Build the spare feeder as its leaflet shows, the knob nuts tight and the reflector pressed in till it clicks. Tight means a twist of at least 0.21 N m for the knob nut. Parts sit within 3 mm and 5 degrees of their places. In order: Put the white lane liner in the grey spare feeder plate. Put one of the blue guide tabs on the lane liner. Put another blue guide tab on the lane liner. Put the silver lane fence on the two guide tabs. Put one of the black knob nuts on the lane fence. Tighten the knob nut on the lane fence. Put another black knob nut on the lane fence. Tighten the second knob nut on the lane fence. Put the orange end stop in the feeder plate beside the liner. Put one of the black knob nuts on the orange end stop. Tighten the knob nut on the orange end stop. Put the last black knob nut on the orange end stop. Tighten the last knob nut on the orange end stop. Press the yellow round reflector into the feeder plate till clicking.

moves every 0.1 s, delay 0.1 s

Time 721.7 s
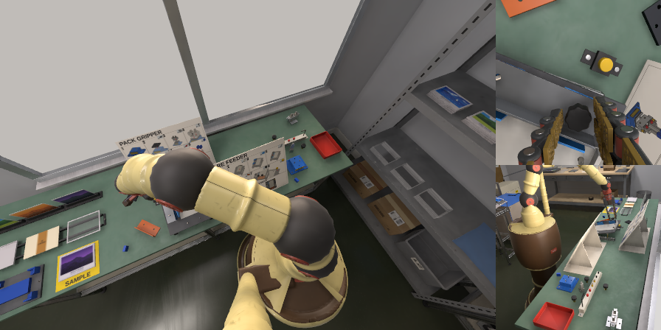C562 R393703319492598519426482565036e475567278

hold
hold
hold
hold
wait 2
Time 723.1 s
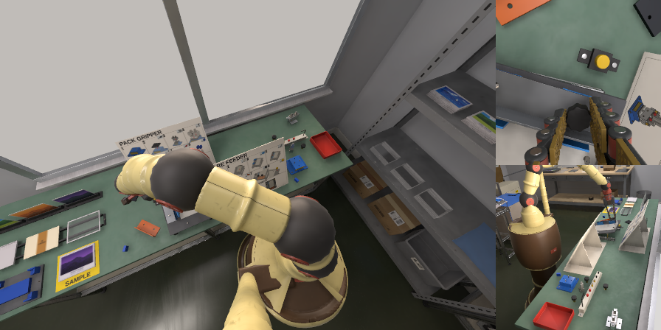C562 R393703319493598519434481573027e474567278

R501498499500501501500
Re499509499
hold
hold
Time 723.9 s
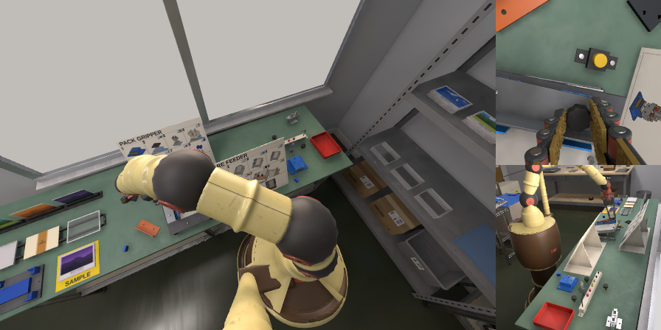C562 R393703319492598519444480581027e475567278

R501498499499520504500
R501498498499516503500
R501498498499510502500
hold
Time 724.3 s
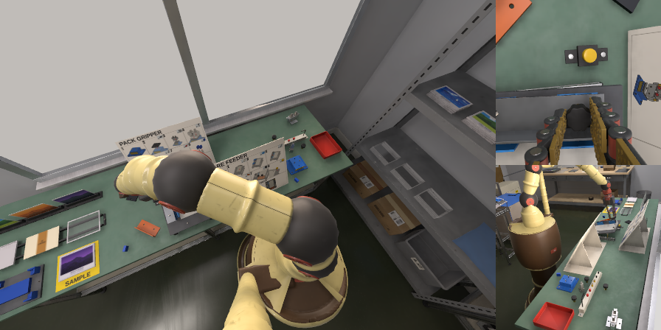C562 R393703318493598519467480592027e475568278

R502498499500502501500
hold
hold
R502498498500501500515
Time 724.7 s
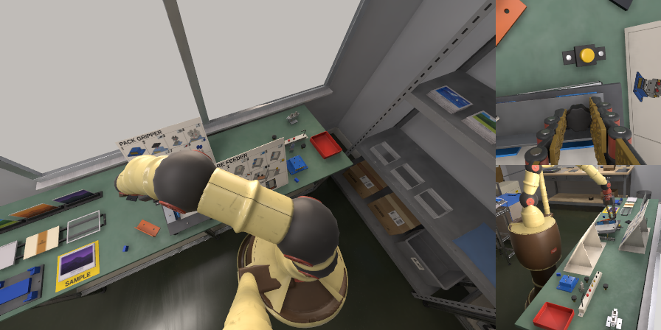C562 R393703318492598519468480593027e476568277

R501498498500501500508
hold
hold
hold
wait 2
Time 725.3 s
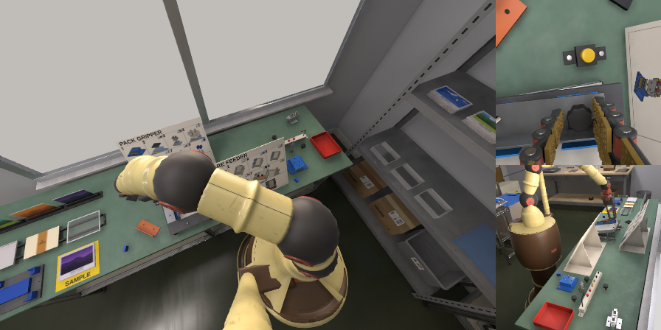C562 R393703318493598519469480593035e475568278

hold
R502491498
R503483497
R503473495
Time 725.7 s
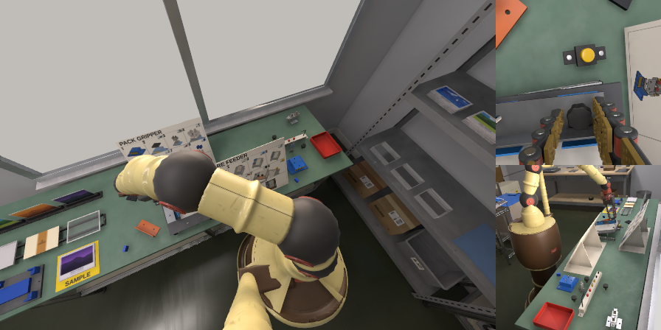C562 R394700318492598519469480593035e477566277

R507470497500499500500
R515471511500496500500
R525478526500492499500
R531486537500488498500
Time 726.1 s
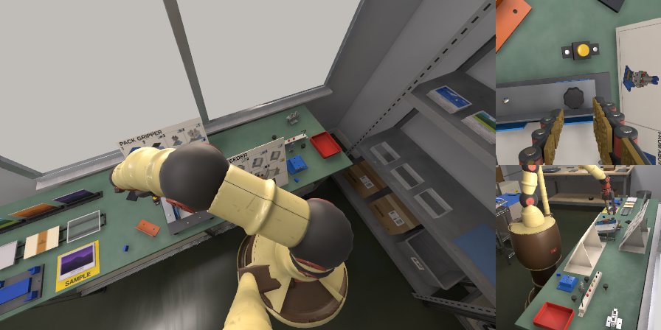C562 R399689323491598519464479591035e484558278

R533492540500486498500
R533495540500485498500
R532494538500485498500
R533494537500484497500
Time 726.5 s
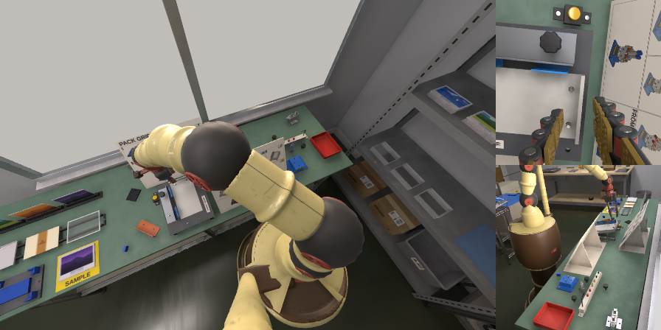C562 R412687339490598516445481581035e492555285

R534494537501484497500
R538496536501484498500
R541496533500485498500
R543496530500485498500
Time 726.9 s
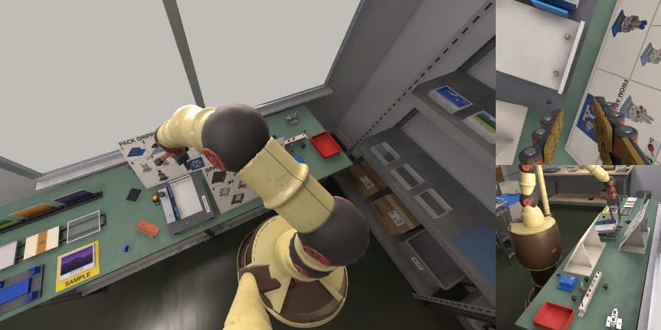C562 R430686356489599513425483564035e499553291

R543495527501484498500e519499513
R546497523501484498500e519499510
R548498520500484497500e519499511
R548498520500484497500e518499512
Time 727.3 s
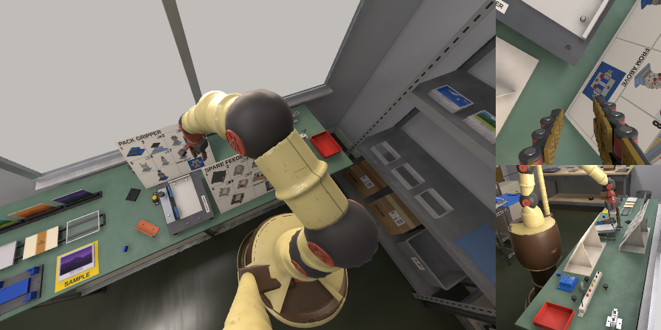C562 R449684366489599511412485545035e508550295

R548500521500485497500e517500513
R548499522501485498500e517501513
R547498522501484498500e517501513
R548500521500484497500e516503515
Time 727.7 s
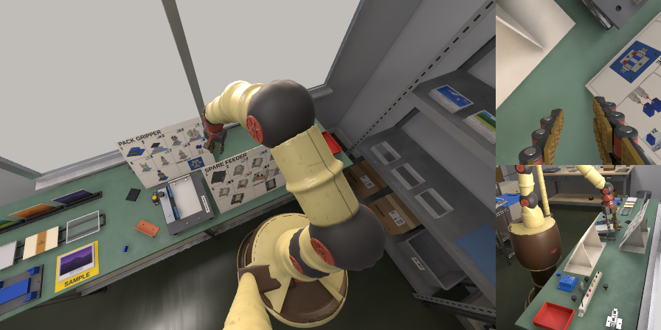C562 R466684374489599509404487526035e517549299

R548502521500484497503e515504516
R547502521500485497500e515505516
R546502521501485498505e515506516
R547501520501484498500e515506516
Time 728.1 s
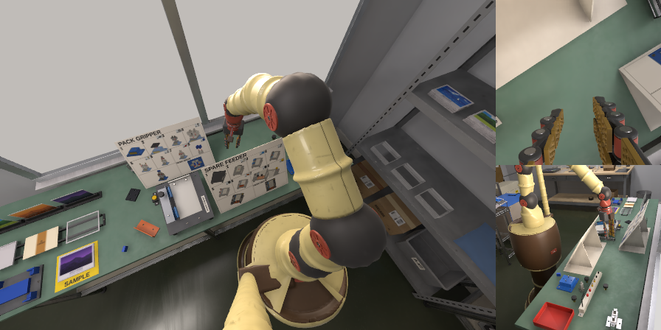C562 R485686383490599506401489504037e524550304

R548500519500484497500e516506516
R549500519500484497500e516507517
R549500520501485497500e517507517
R549500521501485498500e517508517
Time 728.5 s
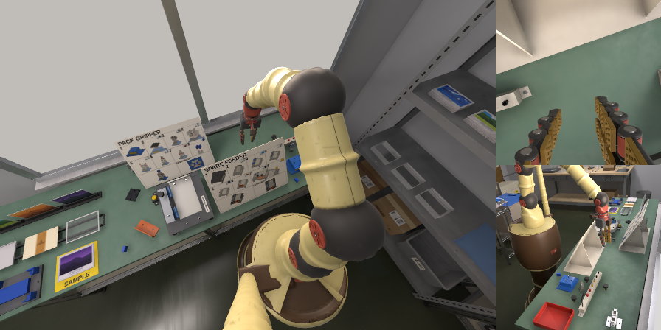C562 R505686391491600504402492480040e531552309

R548500521501484498500e516510518
R548501520500484497500e516511518
R549499519500485497500
R549501518501485497500
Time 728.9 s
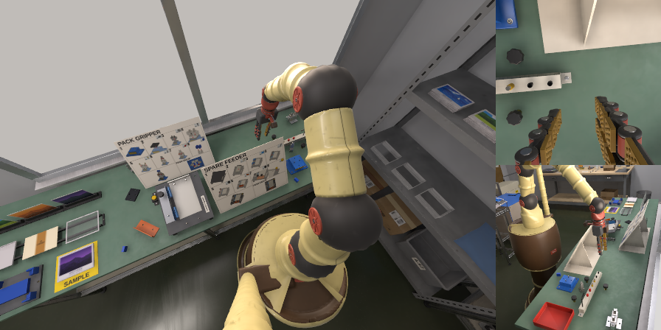C562 R525687400493600502409494458040e539555315

R549502517501484498500
R550504513500484497500
R551504511501485497500
R550504508501485498500
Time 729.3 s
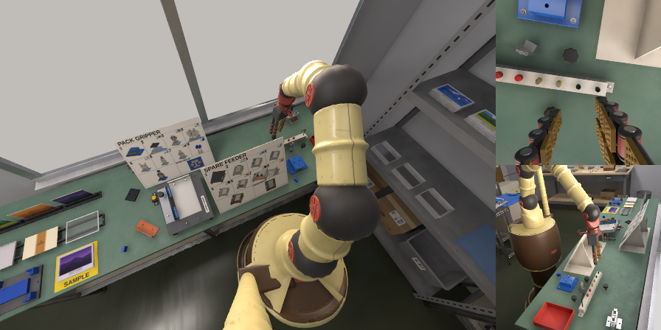C562 R546689406495600501421497439040e547558320

R550504505501484498500
R550506502500484497500
R549509501500485497500
R549509500501487497500
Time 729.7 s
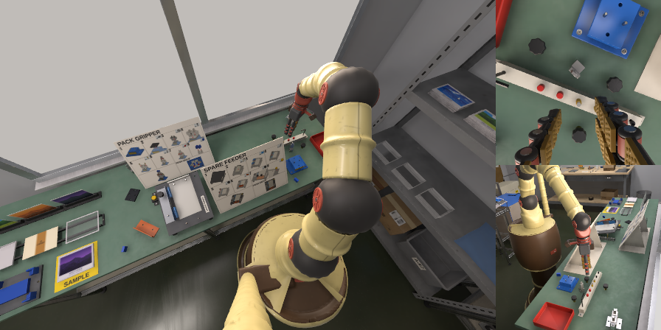C562 R567692408498600500437499422040e556562324

R550511498501489498500
R547516497
R541524497500498499500
R525532497
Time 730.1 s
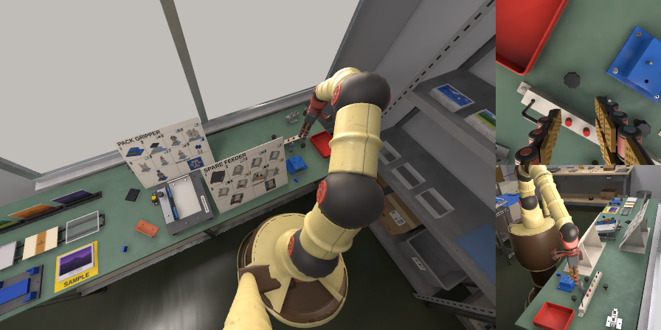C562 R586700408499600500446499416040e565567327

R510535499
R500532498
R497524498
R498517498
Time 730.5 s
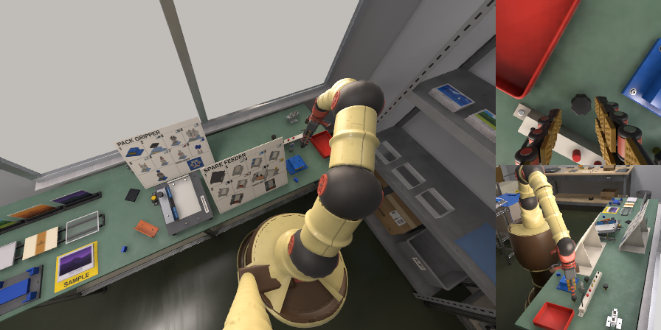C562 R589713407499600500446499416040e568575331

R499513498
R500507499
hold
R499498499
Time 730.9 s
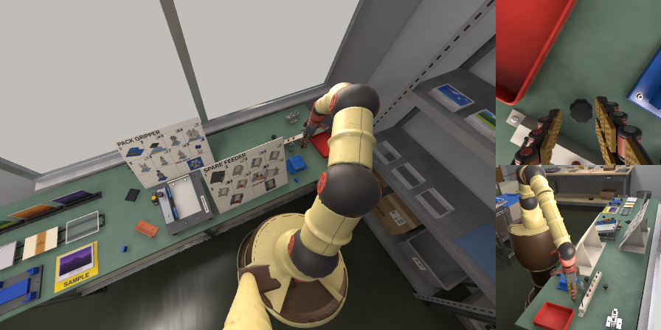C562 R589717407499600500446500416040e568577332

hold
hold
hold
R498498499
hold
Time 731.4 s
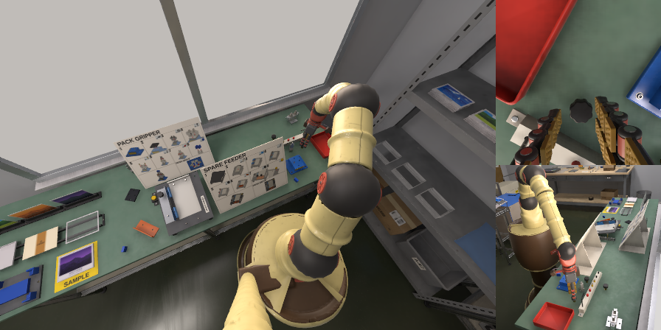C562 R589717407499600500446500416040e568577332

R498498498
hold
R499498499
hold
R499500499
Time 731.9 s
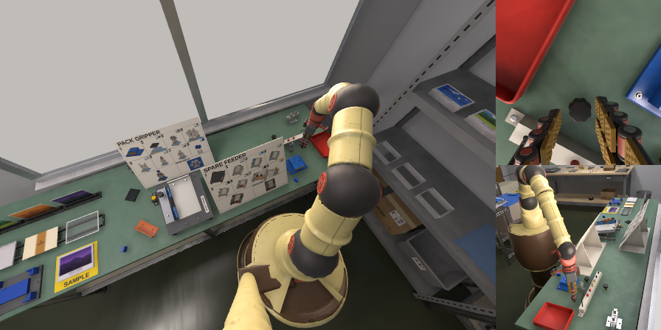C562 R589717407499600500446500416040e568577332

R499503498
R499505497
R499507497
R499507497
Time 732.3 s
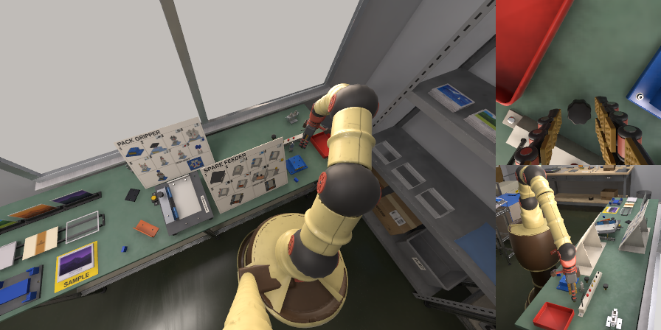C562 R589720406499600500446500416040e568579333

R500505498
R500501499
hold
R499498499500500500477
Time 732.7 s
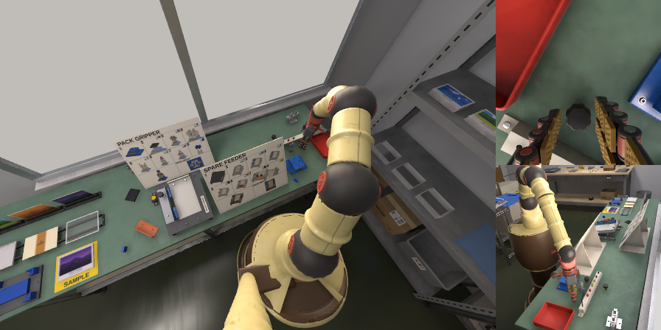C562 R589722406499600500446500416040e568580333

hold
hold
hold
hold
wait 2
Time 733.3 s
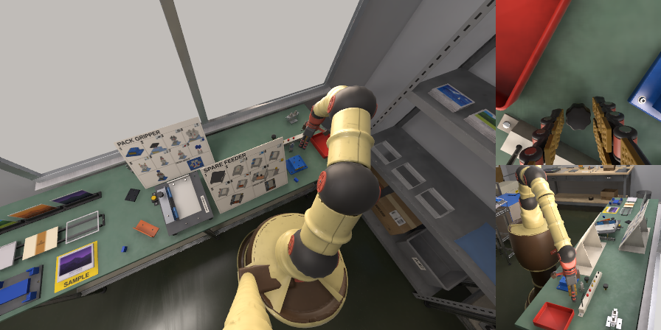C562 R589722406499600500446500416028e568580333

hold
hold
hold
hold
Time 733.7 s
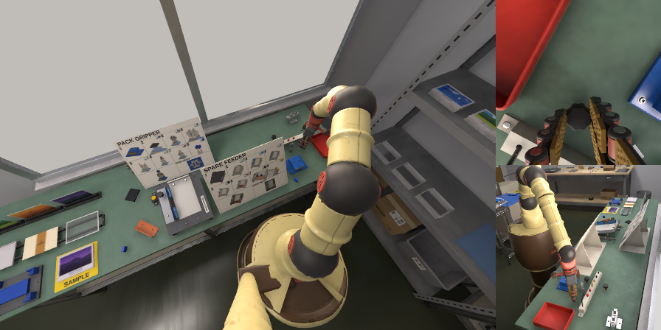C562 R589722406499600500446500416026e568580333

hold
R499492499
R499484498
R499474498
R498467498
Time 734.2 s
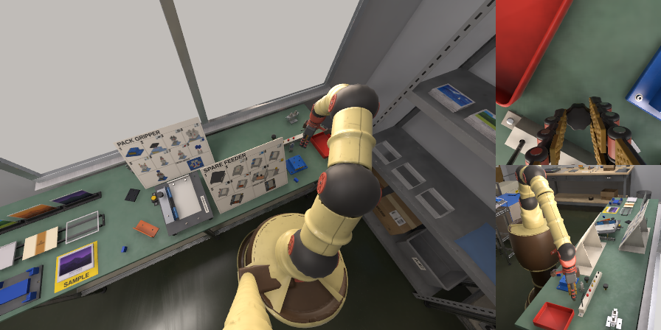C562 R589717406499600500446500416026e568576331

R497456497500498500500
R497451494500495500500
R494453485500489500500
R490461475500484500500
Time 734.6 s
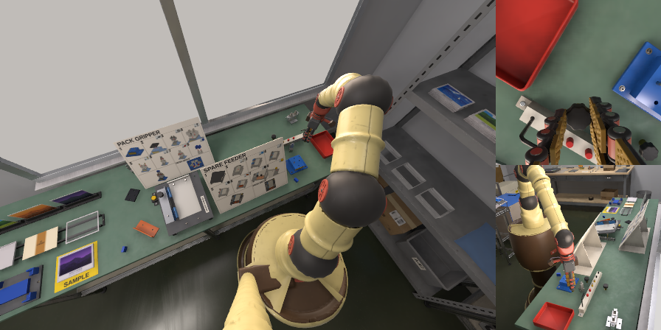C562 R587696402500600501456501410026e565564323

R486472466500482501500
R485481462500482501500
R485486459500481500500
R486486458501481500500
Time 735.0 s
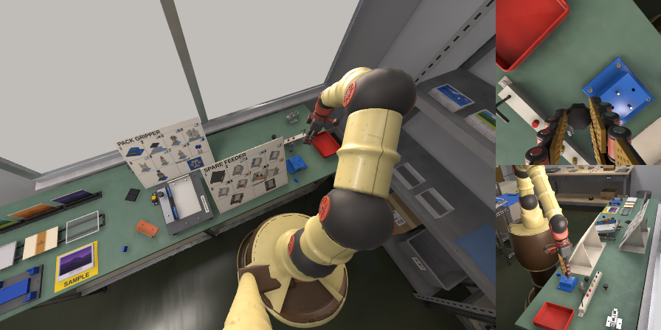C562 R582689389499600503478502403026e561552310

R487484458501481500500
R487483460500481500500
R484483461500481500500
R480485461500481501500
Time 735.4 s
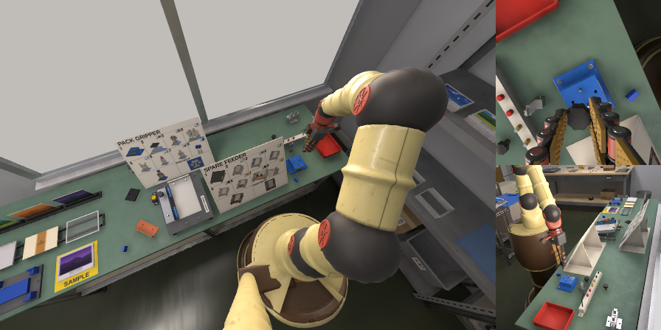C562 R576683372498600504506504400026e556543295

R475485461501481501500
R471486462501481500500
R469488464501481499500
R468491467500481500500
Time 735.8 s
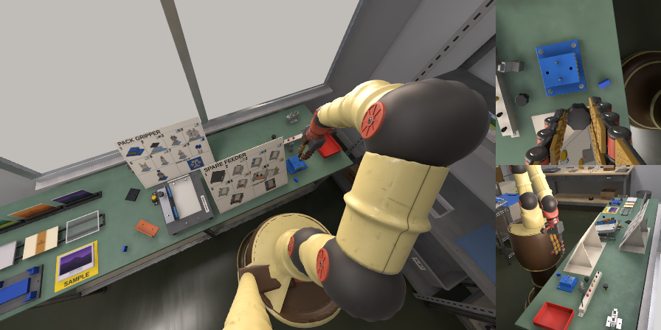C562 R564678357498600506533506406026e550537278

R465493471500481500500
R462494475500482500500
R459495477501481500500
R457496479501481501500
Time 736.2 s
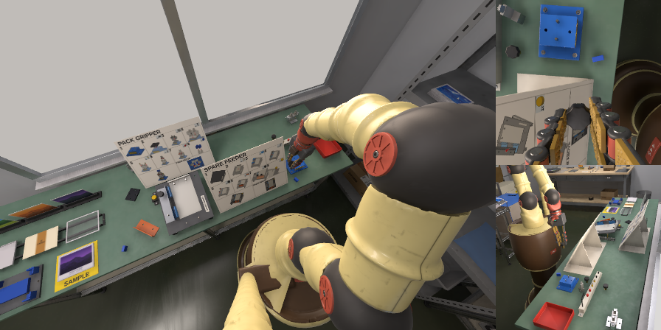C562 R549676346498600507557507418026e546534266

R458497479501481501500
R459497479501481501500
R460498480501481500500
R460499481501481500500
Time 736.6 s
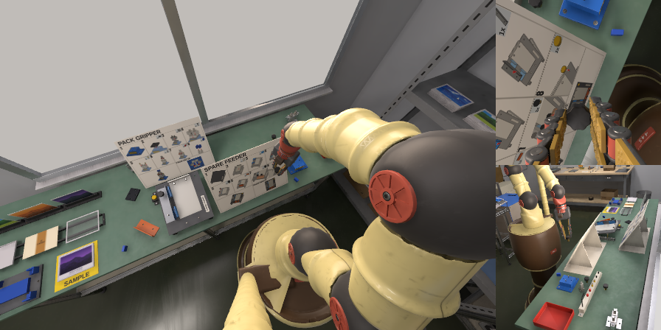C562 R531675338497600508577507437026e544533259

R459501480501481500500
R459502480501481501500
R459501480501482501500
R458500481502482501500
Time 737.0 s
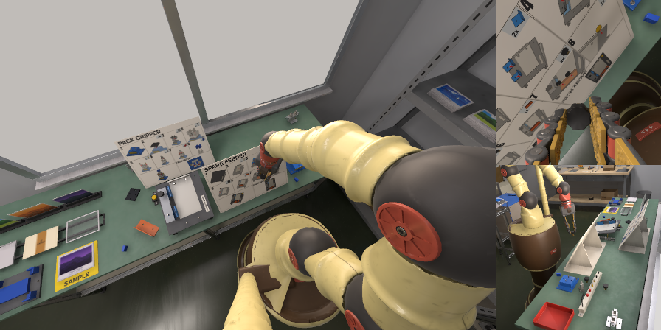C562 R514676330497600509592507460026e544533255

R457500480502481500500
R457500478501481500500
R457498479501481500500
R458497481501481500500
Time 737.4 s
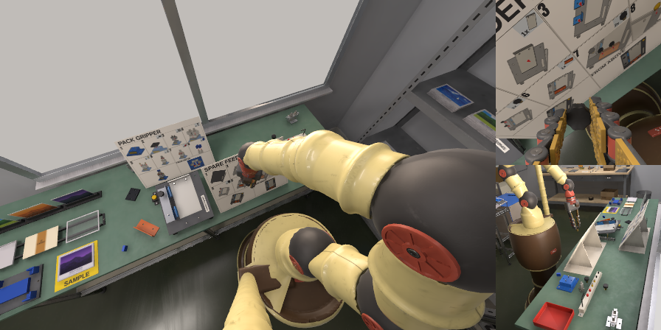C562 R494676321496599512599505490026e543533255

R458497482501481500500
R458497482501481500500
R458498481501481499500
R458498481501481499500
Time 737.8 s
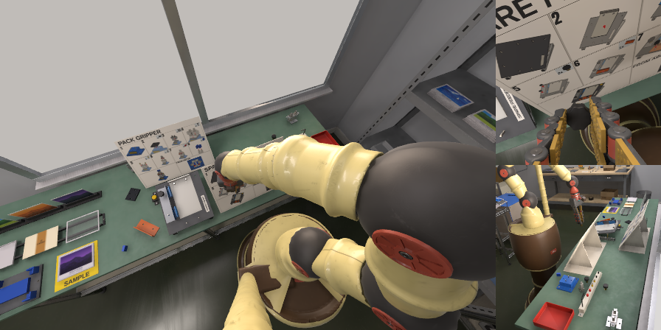C562 R479676315495599513599503515026e538534258

R457499480501481499500
R456500480502481500500
R456501480502482500500
R457502481502482499500
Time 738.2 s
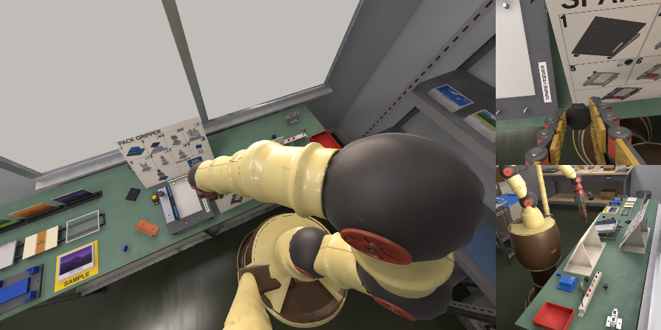C562 R461676307495599514591499541026e530535261

R455503483501481499500
R454505485501481499500
R454507487502481499500
R455508487502481499500
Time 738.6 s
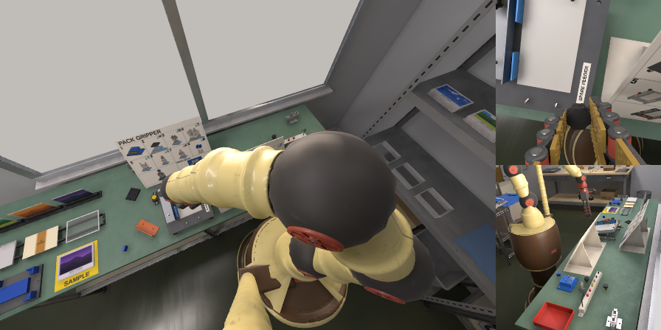C562 R442679301494599515577495564026e517538263

R456509487502481498500
R457509487502482498500
R457510487502482499500
R456509488503481499500
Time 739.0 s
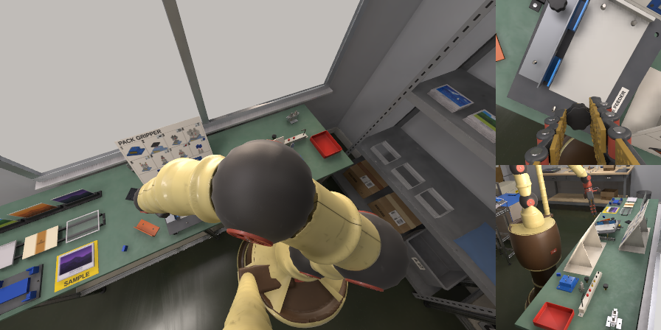C562 R424683296494598517557490582026e502543264

R456509489503481498500
R458511489502482498500
R466518493501487499500
R476524497501493501500
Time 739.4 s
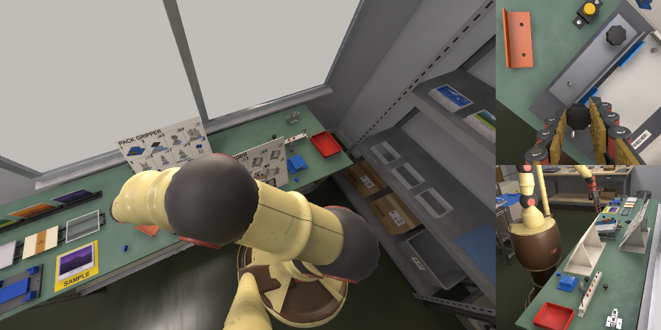C562 R407689292494598518535485593026e488550264

R488526502501497501500
R496525504
R500519504
R500514502
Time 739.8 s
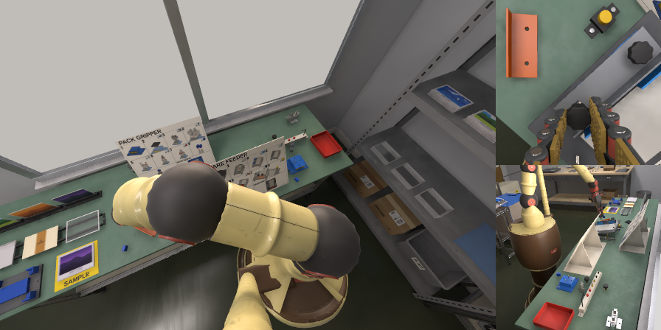C562 R404700293493598519532485593026e481557265

R500506500
hold
hold
hold
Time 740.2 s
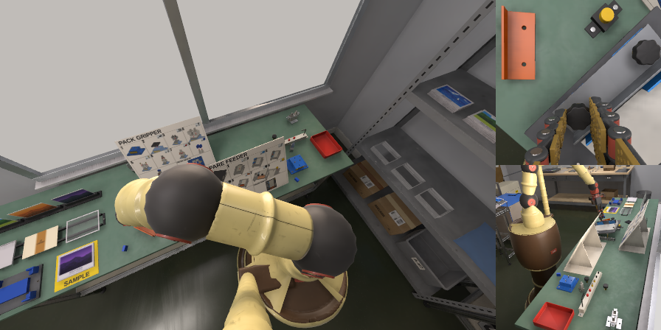C562 R404702293492598519532485593026e480558266

hold
hold
R502498500
R503498500
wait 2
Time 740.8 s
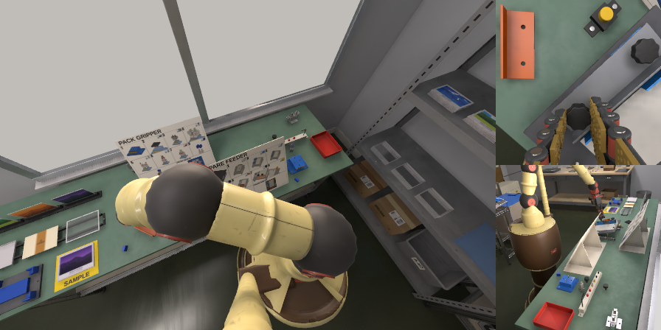C562 R404702294492598519532485593026e480558266

hold
R501499499
R502500499
R502500498
R502500498
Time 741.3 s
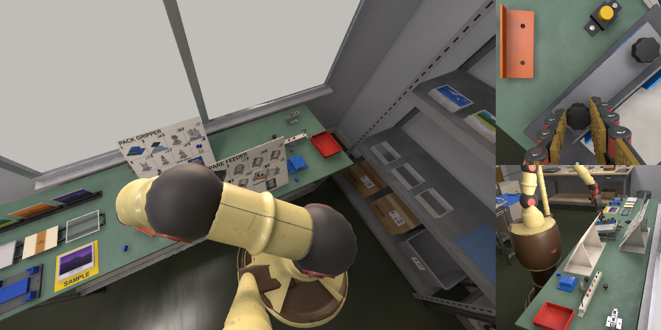C562 R404703293492598519532485593026e480558266

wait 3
R501499500
R502500500
R501501500
R501502500
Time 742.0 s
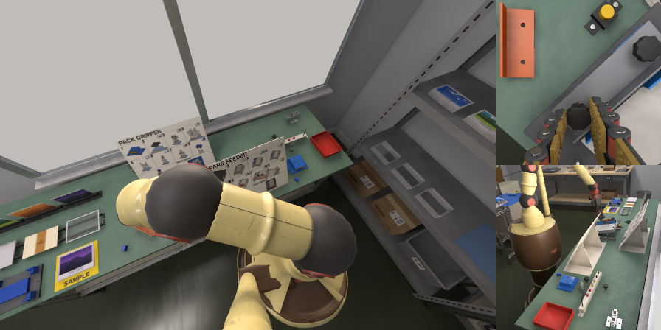C562 R404703293492598519532485593026e480558266

R501503501
R501505501
R501503500
R501500500
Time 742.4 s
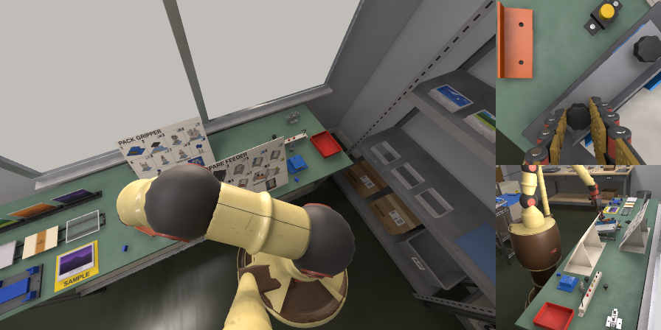C562 R404705294492598519532485593027e479559266

R502499500
R502500500
hold
hold
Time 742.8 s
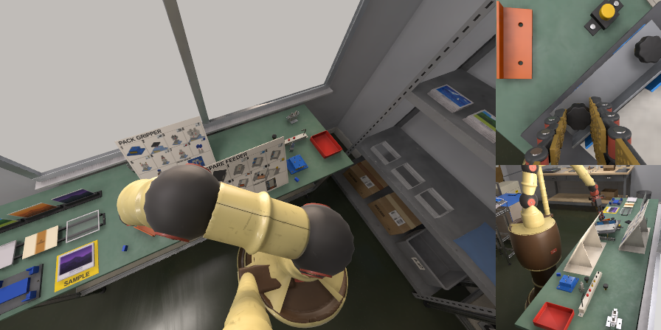C562 R404705294492598519532485593026e479560266

R502500500499513503500
R502500500497528506500
R502500499496540508500
R502500499496547509500
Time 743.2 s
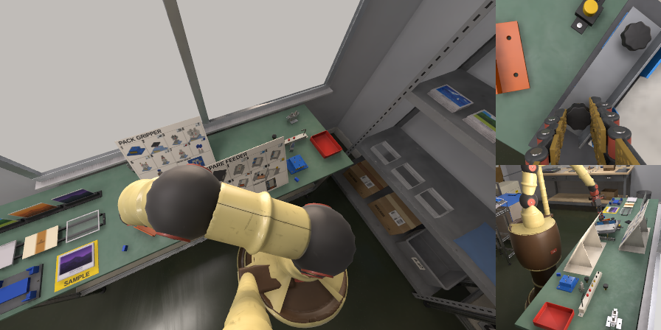C562 R404705294492598519563490577026e480560266

R502500499495551510500
R502500498495552510500
R501500498495552510500
R501500498495552510500
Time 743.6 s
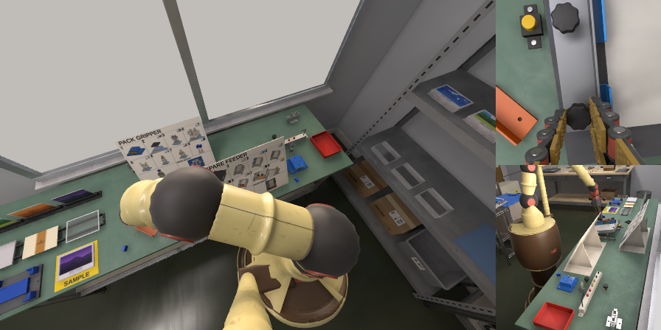C562 R404705294492598518599506514026e480561266

R501500498495552510500
R501500498495552510500
R501500499495552510500
R501500499495552510500
